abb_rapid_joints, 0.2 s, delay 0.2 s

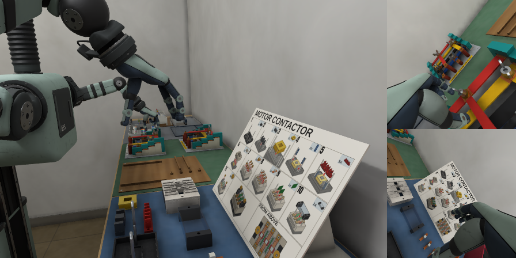R joints 170 74 59 130 84 -22 -49, 369 -292 304, -1 0 -100, 95 30 -1, 81, tips 13 -10 103, 18 89 104, 3 90 105, -11 90 102. L joints 120 109 74 102 67 4 -96, 370 544 94, 0 0 -100, -100 -4 0, 29, tips 13 -9 104, 12 -65 105, 5 -37 63, -8 -34 55. Torso joints 743. Base. Camera 367 -781 394, 16 96 -23, 98 -17 -4
T_ROB_R: MoveAbsJ [169.6,74.3,59.2,129.5,83.5,-22.4,-49.4], vmax, fine, tool0;
T_ROB_R: g_MoveTo 80.6;
T_ROB_R: Set_thumb [12.5,-10.4,103.3];
T_ROB_R: Set_index [17.8,89.0,104.3];
T_ROB_R: Set_middle [3.3,89.6,105.3];
T_ROB_R: Set_ring [-10.5,89.9,102.2];
T_ROB_L: MoveAbsJ [119.9,108.7,73.7,101.9,66.5,3.8,-95.9], vmax, fine, tool0;
T_ROB_L: g_MoveTo 29.2;
T_ROB_L: Set_thumb [12.5,-8.8,104.5];
T_ROB_L: Set_index [11.8,-64.8,105.2];
T_ROB_L: Set_middle [5.2,-36.5,62.9];
T_ROB_L: Set_ring [-8.3,-33.7,55.3];
Set_torso [743.4];
Set_base [0.0,0.0,0.0];

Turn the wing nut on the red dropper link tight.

T_ROB_R: MoveAbsJ [169.7,74.4,59.3,129.7,83.7,-22.5,-49.3], vmax, fine, tool0;
T_ROB_L: MoveAbsJ [119.9,113.5,75.7,111.2,69.3,6.0,-92.1], vmax, fine, tool0;
T_ROB_L: g_MoveTo 32.2;
T_ROB_L: Set_thumb [12.6,-8.2,104.4];
T_ROB_L: Set_index [12.6,-70.9,105.1];
T_ROB_L: Set_middle [5.1,-35.7,62.3];
T_ROB_L: Set_ring [-8.5,-33.6,54.9];
Set_base [0.1,0.0,-0.1];
